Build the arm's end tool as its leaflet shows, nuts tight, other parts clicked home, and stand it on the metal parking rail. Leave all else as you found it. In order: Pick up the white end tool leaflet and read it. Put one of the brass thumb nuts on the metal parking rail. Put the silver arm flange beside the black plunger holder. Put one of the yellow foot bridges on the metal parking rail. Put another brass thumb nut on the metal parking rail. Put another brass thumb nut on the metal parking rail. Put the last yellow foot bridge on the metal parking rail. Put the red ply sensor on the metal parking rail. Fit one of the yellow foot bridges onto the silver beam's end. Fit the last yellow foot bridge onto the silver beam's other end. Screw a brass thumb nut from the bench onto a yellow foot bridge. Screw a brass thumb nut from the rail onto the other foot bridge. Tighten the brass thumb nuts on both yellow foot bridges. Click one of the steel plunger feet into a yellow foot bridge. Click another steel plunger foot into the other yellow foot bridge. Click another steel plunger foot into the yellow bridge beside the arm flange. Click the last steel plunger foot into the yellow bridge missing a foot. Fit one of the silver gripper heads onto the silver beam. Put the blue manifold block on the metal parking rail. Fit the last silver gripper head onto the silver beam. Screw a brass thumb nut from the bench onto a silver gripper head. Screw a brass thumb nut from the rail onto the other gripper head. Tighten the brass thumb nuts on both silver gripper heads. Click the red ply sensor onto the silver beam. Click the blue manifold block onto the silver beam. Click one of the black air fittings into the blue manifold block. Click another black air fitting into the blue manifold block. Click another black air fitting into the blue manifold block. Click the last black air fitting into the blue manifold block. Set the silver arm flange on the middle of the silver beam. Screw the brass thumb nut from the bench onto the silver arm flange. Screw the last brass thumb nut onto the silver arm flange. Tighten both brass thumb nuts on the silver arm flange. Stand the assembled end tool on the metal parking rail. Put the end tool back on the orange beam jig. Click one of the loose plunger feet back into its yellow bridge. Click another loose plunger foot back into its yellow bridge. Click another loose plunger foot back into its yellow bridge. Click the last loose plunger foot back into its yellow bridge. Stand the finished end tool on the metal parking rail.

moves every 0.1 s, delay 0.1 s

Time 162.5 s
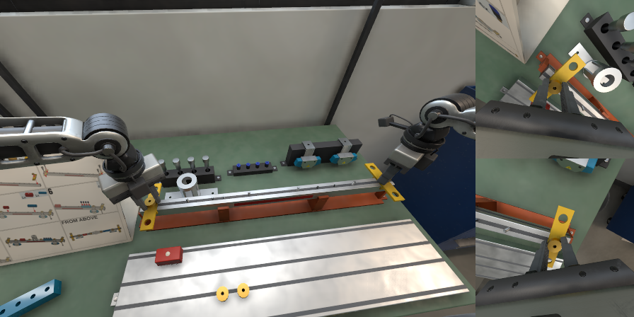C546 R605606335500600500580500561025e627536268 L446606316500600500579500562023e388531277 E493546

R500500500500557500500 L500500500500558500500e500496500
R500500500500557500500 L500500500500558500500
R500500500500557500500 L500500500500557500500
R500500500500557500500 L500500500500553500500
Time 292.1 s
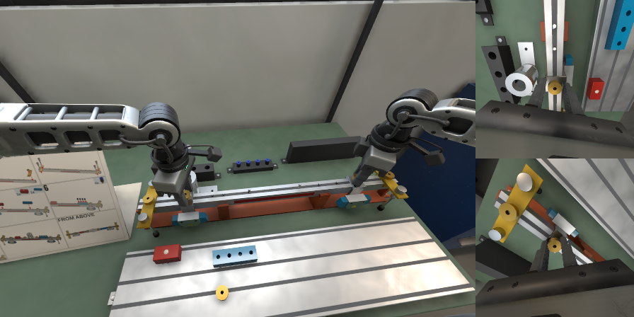C546 R583603332500600500450500413024e625537274 L469603319500600500489500401033e403534291 E493546

R500500500
hold
R500500500500496500500 L500500501500503500500
R500500500500476500500 L500500501500523500500
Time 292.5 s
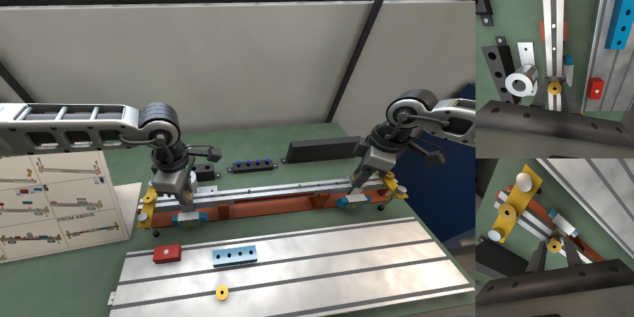C546 R583603332500600500451500413033e625537274 L469603318500600500488500401025e403534291 E493546

R500500500500454500500 L500500500500545500500e502495502
R500500500500444500500 L500500500500555500500
R500500500500443500500e500497501 L500500500500557500500
R500500500500442500500 L500500501500557500500
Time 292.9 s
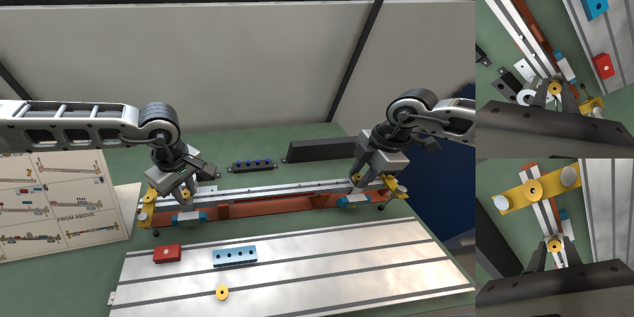C546 R583603332500600500503500400033e625537274 L469602318500600500439500421025e404532292 E493546

R500500501500442500500 L500500501500557500500
R500500500500442500500 L500500500500557500500
R500500500500442500500 L501500500500557500500
R500500500500442500500 L501500500500557500500e500496500
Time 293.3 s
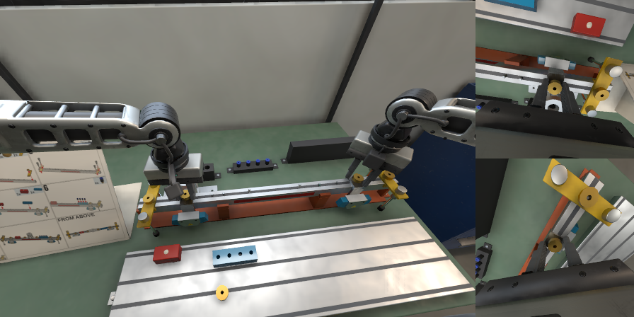C546 R583603332500600500584500445033e625537274 L469603319500600500400500504025e404532292 E493546

R500500500500442500500 L501500500500558500500
R500500500500442500500 L501500500500558500500
R500500500500442500500 L501500500500557500500
R501500500501442500500e500496501 L501500500500557500500
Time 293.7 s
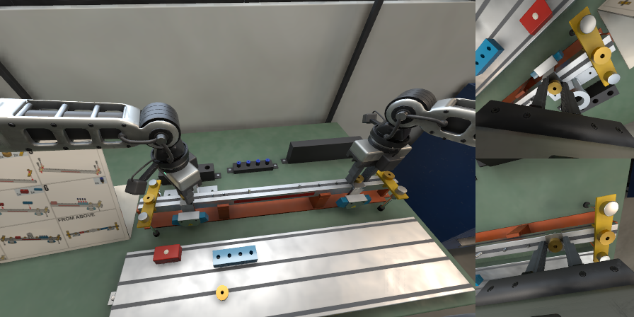C546 R583603332500600499596500528033e625537275 L469603319500600500437500577025e404531292 E493546

R501500500500442500500 L501500500500557500500
R500500500500443500500 L501500500500558500500e502496501
R500501500500443500500 L501500500500558500500
R500500500500442500500 L501500500500557499500
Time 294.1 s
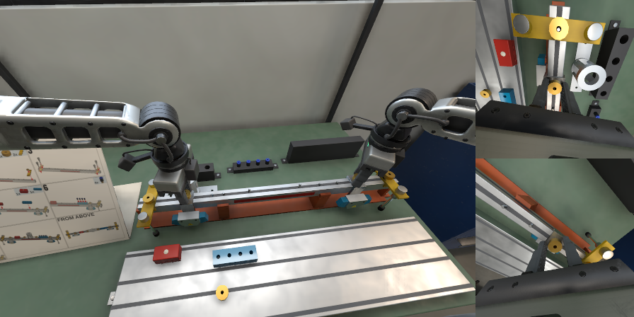C546 R583602332501600500543500590033e625536275 L469602319500600500516500599025e404530292 E493546

R500500500500442500500 L501500499500557499500
R500500500500442500500 L501500499500557500500
R500500500500442500500 L501500499500558500500e502497501
R500500500500442500500 L501500500500558500500
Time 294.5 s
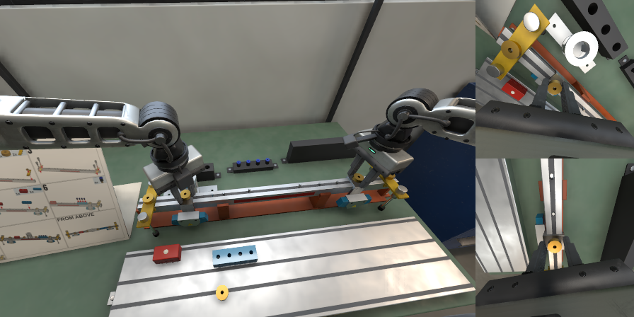C546 R583602332500600501459499591033e625536274 L469602319500600500584500554025e404530292 E493546

R500500500500442500500 L501500500500557500500
R500500500499442500500e500498501 L501500500500557500500
R500500500499442500500 L501500500500557500500
R500500500500442500500 L501500500500557500500
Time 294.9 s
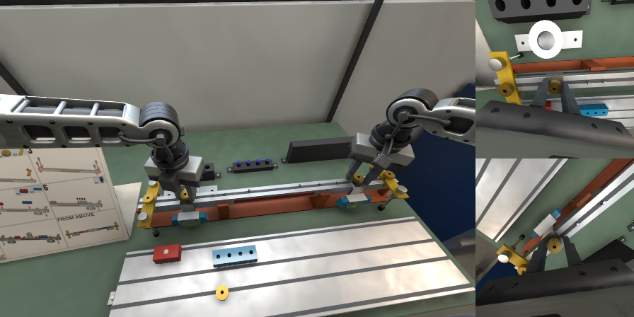C546 R583602332500600500404500529033e625536274 L469603319500600500596500473025e404530292 E493546

R501501500500446500500 L500500500500554500500
R501500500500466500500 L500500500500534500500
R500500500 L500500500500513500500
R500500500500498500500
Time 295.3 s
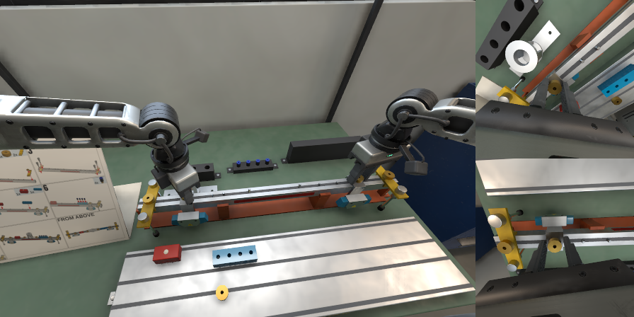C546 R583603332500600500405500468033e625536274 L469603319500600500563500422025e404530292 E493546

R500500500
hold
R500500500500500500467 L500500500500499500514
L500500500500499500508
hold
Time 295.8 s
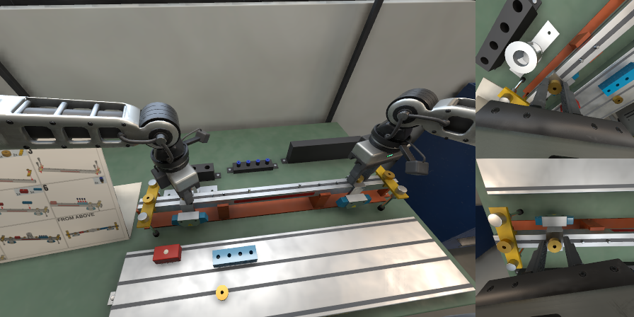C546 R583603332500600500405500467033e625536274 L469603319500600500562500422025e404530292 E493546

hold
R500500500500504500500 L500500500500496500500
R500500500500523500500 L500500500500477500500e500497500
R500500500500542500500 L500500500500455500500
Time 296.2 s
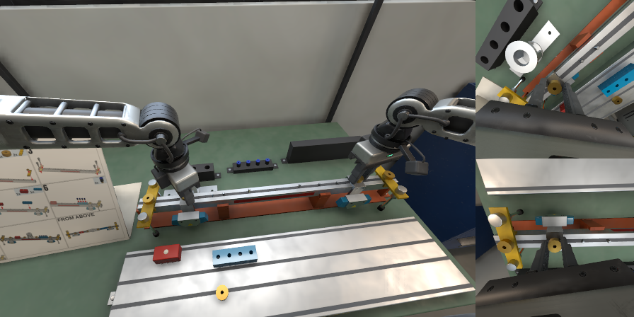C546 R583603332500600500405500469023e625536274 L469603319500600500565500424033e404530292 E493546

R500500500500552500500 L500500500500444500500
R500500500500554500500e500497501 L500501499499442500500
R500500500500554500500 L500500500500442500500
R500500500500554500500 L500500500500442500500e500498500
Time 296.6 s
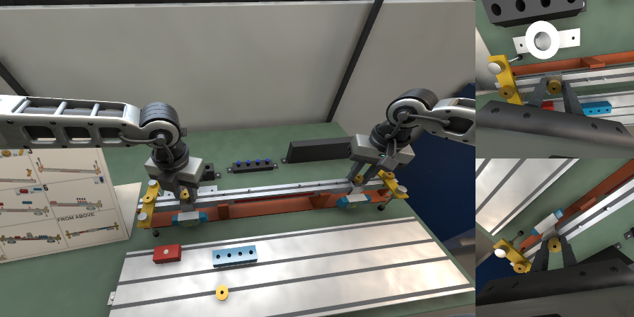C546 R583603332500600500407500538023e625536274 L469603319500600500599500487033e404530292 E493546

R500500500500554500500 L500500500500442500500
R500500500500553500500 L500500500500442500500
R500500500500553500500 L500500500500442500500
R500500500500554500500 L500500500500442500500
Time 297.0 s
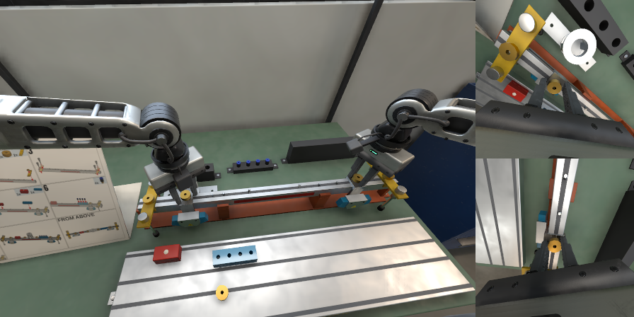C546 R583603332500600500462500592023e625536274 L469603319500600500575500567033e404530292 E493546

R500500500500554500500 L500500500500442500500
R500500500500554500500 L500501500500442500500e500499500
R500500500500554500500 L500501500500442500500
R500500500500554500500 L500500500500442500500
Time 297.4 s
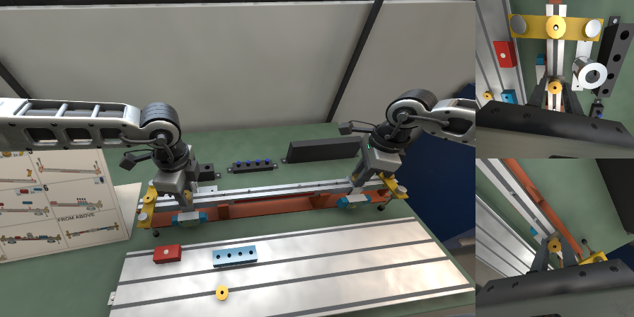C546 R583603332500600500530500596023e625537274 L469603319500600500509500600033e404531292 E493546

R500500500500554500500 L500500500500442500500
R500500500500554500500e500498501 L500500500500442500500
R500500500500554500500 L500500500500442500500
R500500500500554500500 L500500500500442500500e501500500
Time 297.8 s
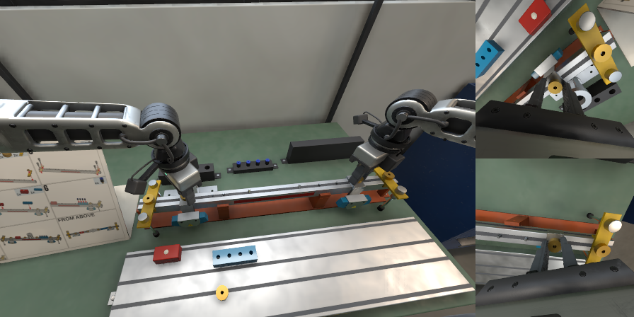C546 R583603332500600500593500536023e625537274 L469603319500600500423500564033e404532292 E493546

R500500500500554500500 L500500500500442500500
R500500500500553500500 L500500499500442501500
R500500500500549500500 L500500499500442500500
R500500500500545500500 L500500500500442500500e499500500
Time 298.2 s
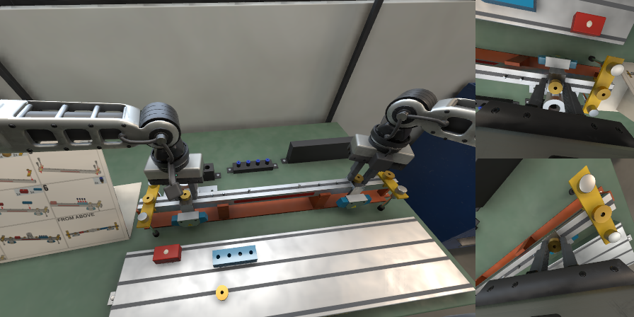C546 R583603332500600500595500469023e624537274 L469603319500600500400500495033e404532292 E493546

R500500500500543500500 L499500500500442500500
R500500500500543500500 L500500500500442500500
R500500500500543500500e500497501 L500500500500442500500
R500500500500542500500 L500500500500446500500
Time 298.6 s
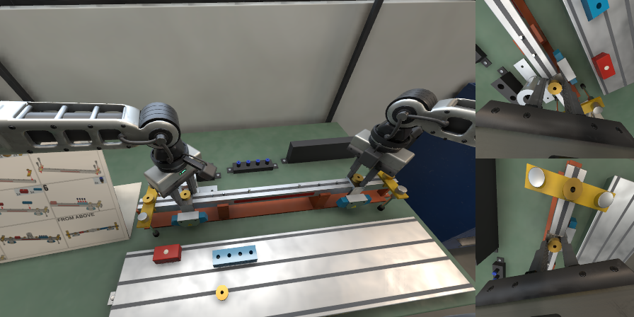C546 R583603332500600500551500414025e625537274 L469603318500600500447500415033e404533292 E493546

R500500500500541500500 L500500501500466500500
R500500500500541500500 L500500500500487500500
R500500500500542500500
R500500500500540500500
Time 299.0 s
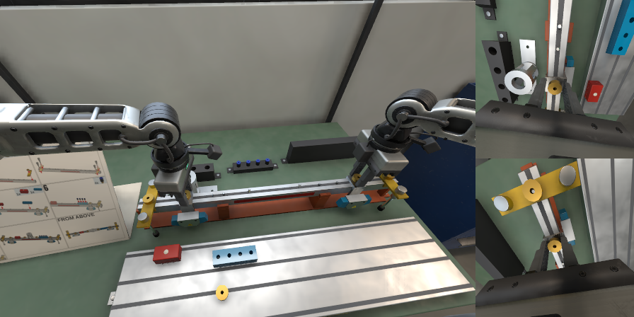C546 R583603332500600500494500400025e625537274 L469603319500600500497500400033e403534291 E493546

R500500500500525500500
R500500500500509500500
hold
hold
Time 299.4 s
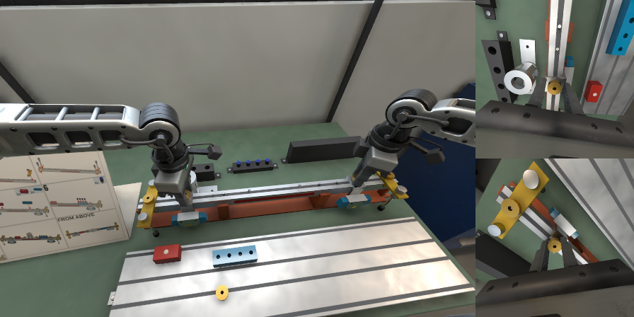C546 R583603332500600500457500410024e625537274 L469603318500600500497500400033e403534291 E493546

L500500500500500500467
hold
hold
hold
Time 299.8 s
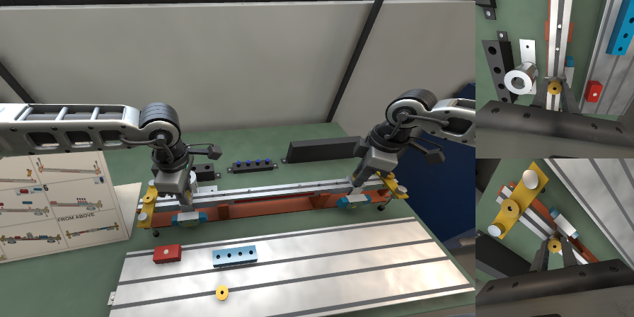C546 R583603332500600500457500410023e625537274 L469603319500600500497500400024e403534291 E493546

R500500500500504500500 L500500500500512500500
R500500500500513500500 L500500500500533500500e501495501
R500500500500515500500 L500501500500548500500
L500501500500553500500
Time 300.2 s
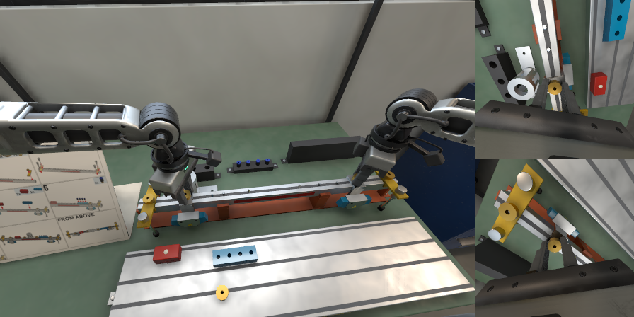C546 R583603332500600500448500415023e625537274 L469603319500600500466500406024e404533292 E493546

L500501500500554500500
L500501500500554500500
L500501500500554500500
L500501501500554500500e501497501
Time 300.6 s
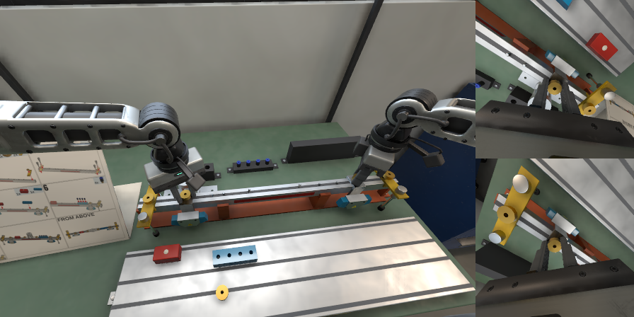C546 R583603332500600500445500416023e625537274 L469603318500600500409500459024e404533292 E493546

L501501501500554500500
L501501500500554500500
L501501500500554500500
L501501500500554500500
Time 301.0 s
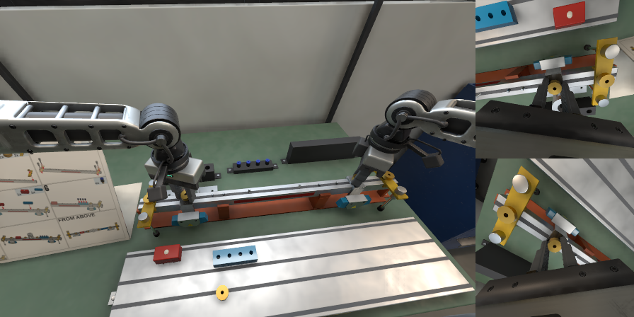C546 R583603332500600500445500417023e625537274 L469603319500600500407500536024e404532292 E493546

L501501500500554500500e502496501
L501501500500554500500
L502501500500554500500
L502501500500554500500
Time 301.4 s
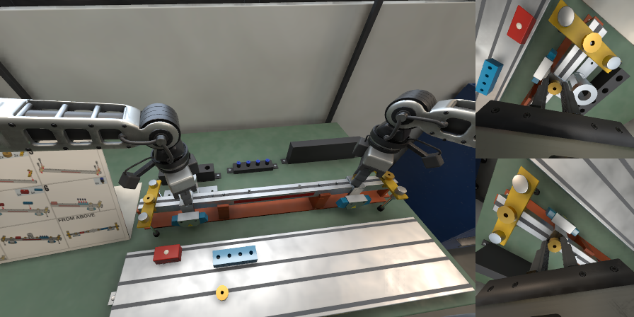C546 R583603332500600500445500417023e625537274 L469603319500600500460500592024e404531292 E493546

L502501500500554499500
L502501500500554499500
L502501499500555499500
L502501499500555500500e502497501
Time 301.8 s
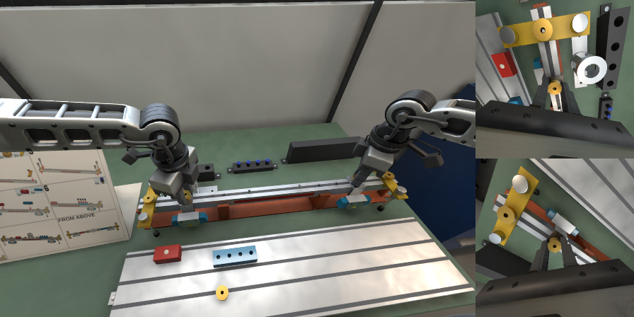C546 R583603332500600500445500417023e625537274 L469603319500600500537500593025e404531292 E493546

L501501499500552500500
L500500500500547500500
L500500501500542500500
L500500501500541500500
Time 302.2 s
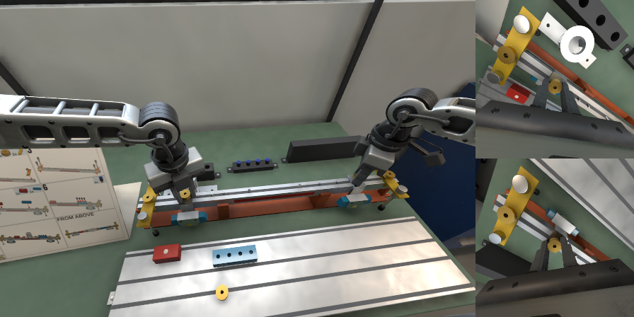C546 R583602332500600500445500417023e625537274 L469602318500600500589500545023e404530292 E493546

L500501501500542500500
L501500500500542500500e502497501
Re500496501 L501500500500542500500
L501500500500542500500
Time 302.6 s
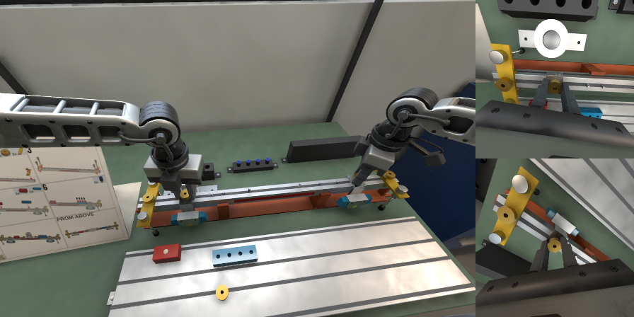C546 R583602332500600500445500417023e625537274 L469602319500600500599500487025e404529292 E493546

L501501500500542500500
L501501499500541500500
L501500499500533500500
L500500499500517500500
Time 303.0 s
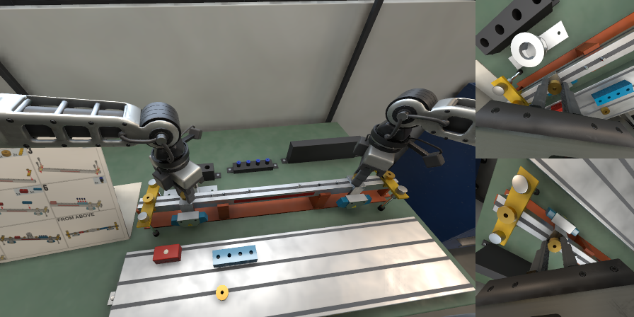C546 R583603332500600500445500417023e625536274 L469603319500600500576500435025e405529292 E493546

hold
hold
R500500500500501500515 L501501499499501500514
R500500500500501500510 L501501499499501500508
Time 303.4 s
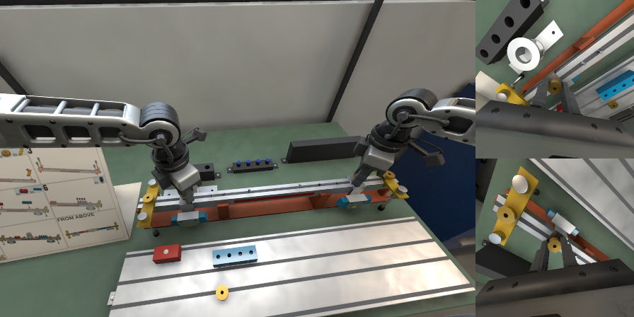C546 R583603332500600500445500417023e625536274 L469603319500600500570500429025e404529292 E493546

hold
hold
L499500500
R500496500 L499496500
R500491500 L500492500500499500500
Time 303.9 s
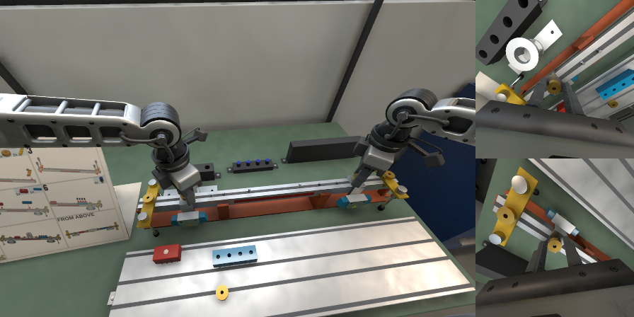C546 R583603332500600500444500417033e625536274 L469603318500600500569500428033e405529292 E493546

R499483499500497500500 L500486499500497500500
R498478499500492500519 L499484497500492500519
R495477498500481500500 L498488493501483500500
R492479496500471500500 L497495489500473500500
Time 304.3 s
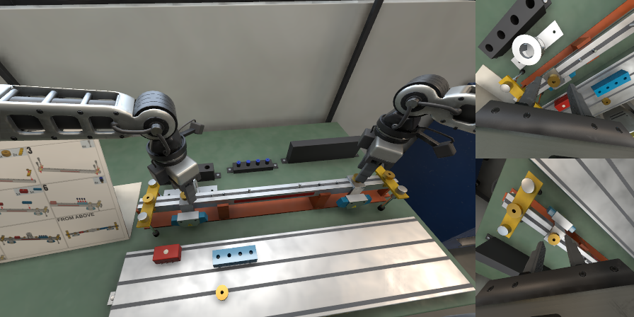C546 R582595332500600500451500413051e625535274 L469597318500600500575500434052e404527291 E493546

R488484494500464500500 L496502487500465500500
R485489492499460500500 L495506485500461500500e494498495
R483494491499458500500 L495507483500459500500
R482498490500457500500 L495506483500459500500
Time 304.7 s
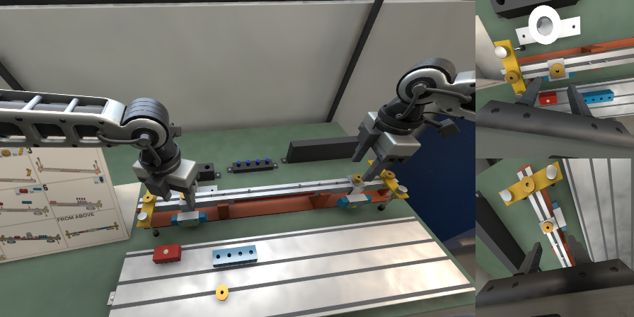C546 R577588329500600499504499400052e625534275 L467598311500600500598500480052e401526289 E493546

R480500490500457500500 L496507483500459500500
R480500490500458500500 L496508483500458500500
R480500489500458500500e497498507 L496508484500458500500
R480500489500458500500e496497508 L495507483500459499500
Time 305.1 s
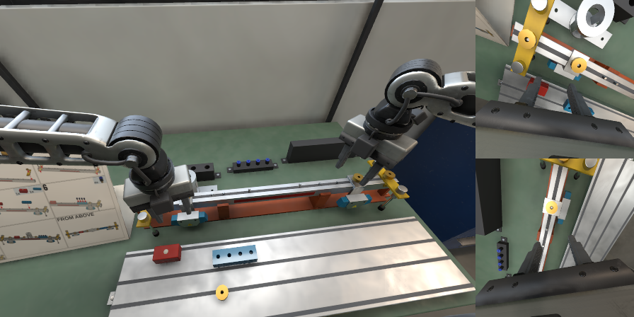C546 R569588325500600500562500422052e623535277 L465601304500600500591500541052e398527287 E493546

R479500490500458500500 L495507483500459499500
R480501489500458500500 L495507483499458500500
R480500489500458500500 L495507483499458500500
R480500489499458500500 L496507484500459500500
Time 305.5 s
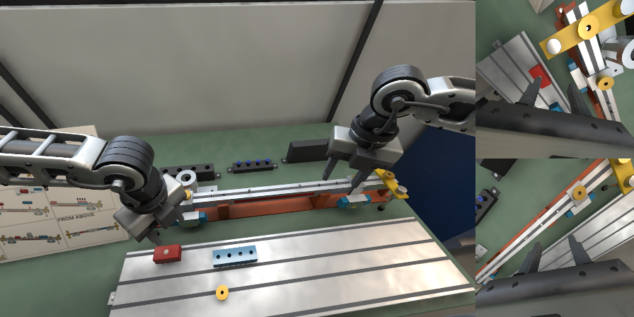C546 R560589320501600500596499473052e621535281 L463604297500600500551500586052e395531284 E493546

R480500490499458500500 L496507484500461500500e496506495
R480500490500458501500 L496506486500464500500
R480500489500458501500 L497504489500472500500
R480500489500458500500e490498514 L498503493500482500500
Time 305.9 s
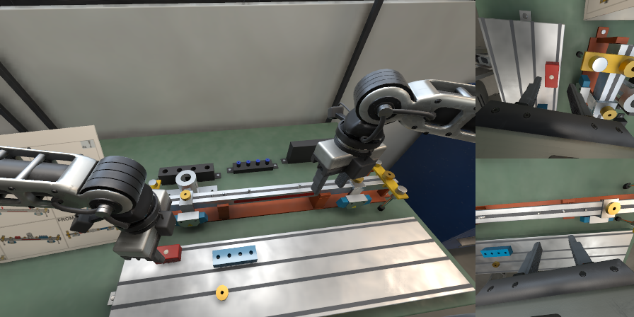C546 R551589315500600500594500535052e618535286 L461607291500600500499500600052e392534282 E493546

R480500490500457500500 L499502497500491500500
R481500491500460500500
R488500494500475500500
hold
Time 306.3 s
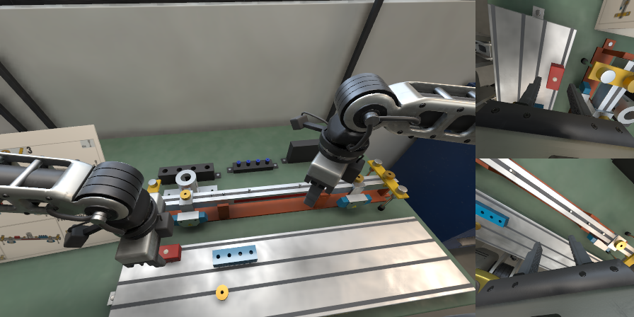C546 R543588311500600500558499581052e613535293 L461607289500600500487500599052e391535281 E493546

hold
R500500500
R499500499500498500500
R492500495500483500500
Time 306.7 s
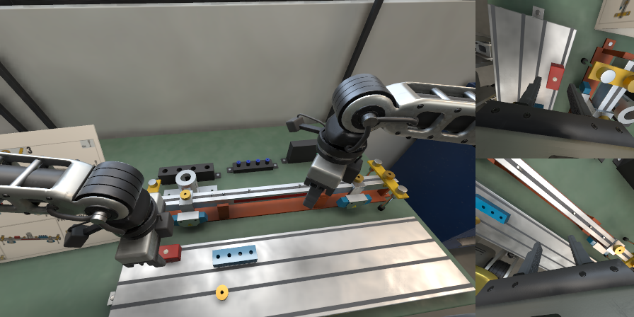C546 R543588311500600500556499583052e613535293 L461607289500600500487500599052e391535281 E493546

R484500492500467500500
R480500490500459500500
R479500489500457500500
R479500489500457500500e483498516
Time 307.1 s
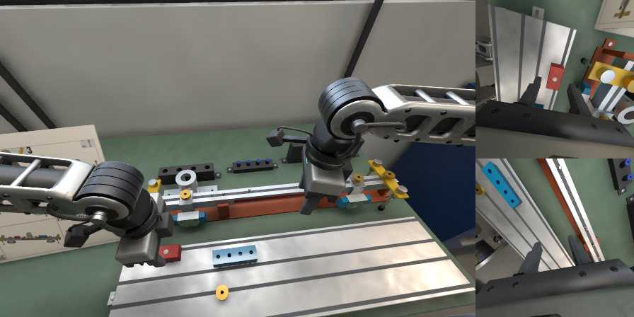C546 R536588307500600501511499599052e608536298 L461607289500600500487500599052e391535281 E493546

R480500489500458500500
R480500490500458500500
R480500489499458500500
R480500489499458500500
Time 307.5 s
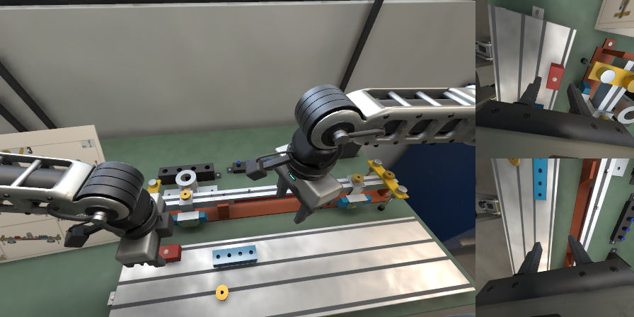C546 R527588303500600501450499586052e600536304 L461607289500600500487500599052e391535281 E493546

R480500490500458500500
R480500490500458500500
R480500489500458500500e476498512
R480501489500458500500e476498511
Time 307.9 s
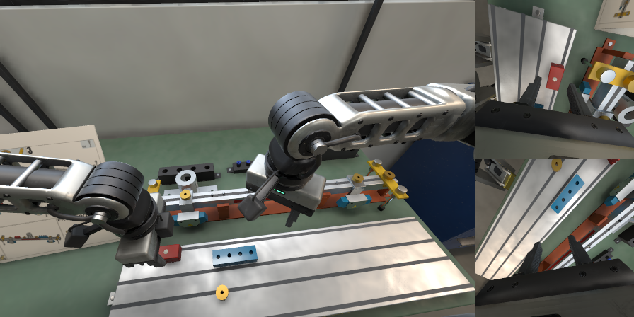C546 R519588298500600500409500541052e591537310 L461607289500600500487500599052e391535281 E493546

R480502490500458501500e476499509
R482505491499458500500
R485509492500458500500
R487514493500457500500
